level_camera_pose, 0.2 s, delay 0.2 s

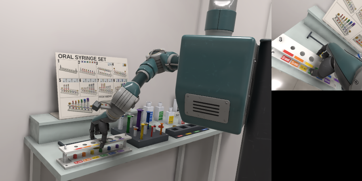R -120 349 864, -5 100 -3, -68 -1 74, 32, tips 15 15 124, 15 78 125, 6 45 63, -10 43 56, -22 42 51. Base. Camera 411, 1 15 99, 100 -10 0
R470587466495600497432499574032t500500500i500500500m500500500r500500500l500500500 B500500500

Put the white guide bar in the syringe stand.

R470587466495600497432499574017t500519497i502481497m500500501
